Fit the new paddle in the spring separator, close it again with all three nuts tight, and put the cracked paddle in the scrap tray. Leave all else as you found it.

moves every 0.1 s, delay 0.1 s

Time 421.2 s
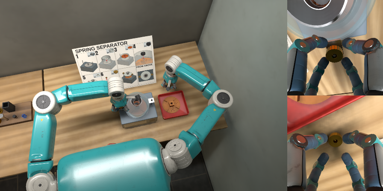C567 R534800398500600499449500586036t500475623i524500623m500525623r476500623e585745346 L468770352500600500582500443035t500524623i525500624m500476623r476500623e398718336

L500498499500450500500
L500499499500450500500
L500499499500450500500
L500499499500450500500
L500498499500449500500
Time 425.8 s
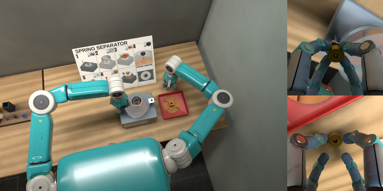C567 R534800398500600499449500586036t500475623i524500623m500525623r476500623e585745346 L468770352500600500529500596021t500518623i517500623m500483622r482500623e399710333

L501499498500552499500t500486492i480500489m499520489r522500488
L501498498500552500500t500484491i477500486m499522487r524500486
L501498498500552500500i477500487r523500487
L501499498500553500500
L501499498500553500500m499522487
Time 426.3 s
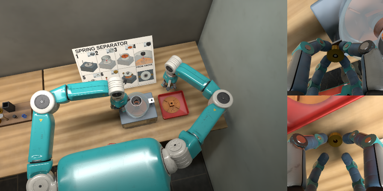C567 R534800398500600499449500586036t500475623i524500623m500525623r476500623e585745346 L468770352500600500592500539021t500517622i517500623m500483622r483500623e398714334

L501499498500552500500
L501499498500552500500
L501498497500553500500
L500498497500552500500
L500498498500552500500
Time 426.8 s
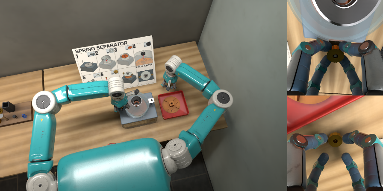C567 R534800398500600499449500586036t500475623i524500623m500525623r476500623e585745346 L468770353500600500584500446021t500517622i517500623m500483622r483500623e398719336

L500498498500553500500
L500498498500553500500
L500498498500552500500
L500498498500552500500
L500499498500552501500
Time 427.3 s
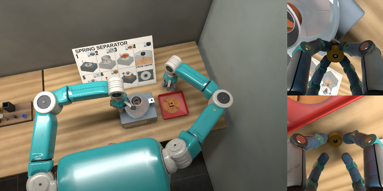C567 R534800398500600499449500586036t500475623i524500623m500525623r476500623e585745346 L468770353500600500494500400021t500517622i517500623m500483622r483500623e398723336

L500499498500553501500
L500499498500553500500
L500499498500550500500
L500498498500542500500
L500498498500532500500
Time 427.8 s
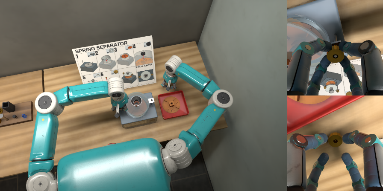C567 R534800398500600499449500586036t500475623i524500623m500525623r476500623e585745346 L468770353500600500417500444021t500517622i516500623m500483622r482500623e398726337

L500498498500518500500
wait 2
Lt500489494i483500491m499517491r518500491
Lt500496498i494500497m500506497r507500497
Lt500501500i501500500m500499500r499500500
Lt500502500i502500500m500498500r498500500
Lt500503500i503500500m500497500r497500500
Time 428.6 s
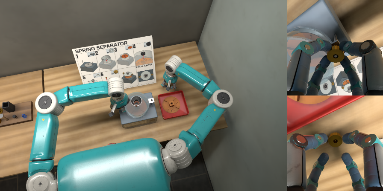C567 R534800398500600499449500586036t500475623i524500623m500525623r476500623e585745346 L468770353500600500409500457025t500519622i518500623m500481623r480500623e398726337

L500499499t500504500i504500500m500497500r497500500
Lt500502500i503500500
Lt500501500i504500500m500498500
Lt500501500m500498500r499500499
Lm500498500
L500499499500498500500t500502501r499500500
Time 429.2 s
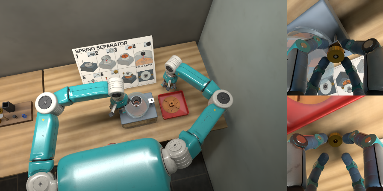C567 R534800398500600499449500586036t500475623i524500623m500525623r476500623e585745346 L468770353500600500410500457032t500523622i523500623m500477623r477500623e398726337

L500499499500488500500i501500500
L500498499500476500500
L500498499500463500500m500499500
L500499499500452500500
L500499499500448500500
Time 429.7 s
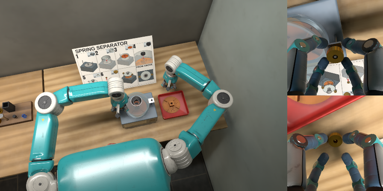C567 R534800398500600499449500586036t500475623i524500623m500525623r476500623e585745346 L468770353500600500443500418035t500524623i524500623m500476623r476500623e398725337

L500499499500447500500
L500499499500446500500
L500499499500446500500
L500499499500447500500
L500499499500447500500
